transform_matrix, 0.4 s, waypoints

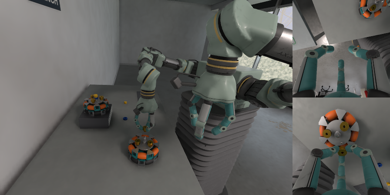R 516 47 125, 1 8 -100, 16 -98 -8, 19, tips 0 -14 146, 16 11 147, -15 10 146. L 482 313 301, 0 0 -100, 0 -100 0, 44, tips 0 30 146, 26 -15 147, -26 -15 147. Base. Camera 756 522 513, -40 -82 -41, -91 41 7
right matrix: 0.988 0.156 0.012 0.516 0.154 -0.985 0.079 0.047 0.024 -0.077 -0.997 0.125; gripper: 0.019; thumb: 0.000 -0.014 0.146; index: 0.016 0.011 0.147; middle: -0.015 0.010 0.146
left matrix: 1.000 -0.004 0.005 0.482 -0.004 -1.000 0.005 0.313 0.005 -0.005 -1.000 0.301; gripper: 0.044; thumb: 0.000 0.030 0.146; index: 0.026 -0.015 0.147; middle: -0.026 -0.015 0.147
base: 0.000 0.000 0.000

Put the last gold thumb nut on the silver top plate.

right matrix: 0.863 0.506 0.006 0.519 0.506 -0.863 -0.007 0.053 0.002 0.009 -1.000 0.113; gripper: 0.004; thumb: 0.001 -0.005 0.141; index: 0.001 0.003 0.139; middle: 0.000 0.003 0.138
left matrix: 1.000 -0.004 0.005 0.482 -0.004 -1.000 0.005 0.314 0.005 -0.005 -1.000 0.301; thumb: 0.000 0.030 0.147; index: 0.026 -0.014 0.147
